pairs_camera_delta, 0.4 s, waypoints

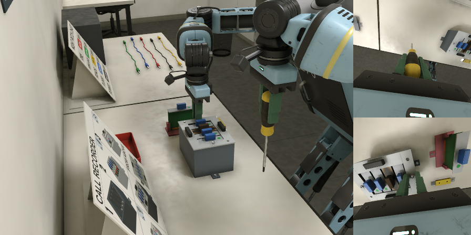R 66 -4 1224, 3 88 48, -26 -46 85, 18. L 197 -9 817, 4 88 48, -26 -45 85, 29. Base. Camera 702, -4 -88 -48

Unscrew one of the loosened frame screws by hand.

R: position x=+0 y=+2 z=+1 rotation rx=-0.4 ry=+0.3 rz=-0.4 | L: position x=+0 y=-1 z=-1 grip=-29 | base forward=-1 left=+0 turn_left=+0.0
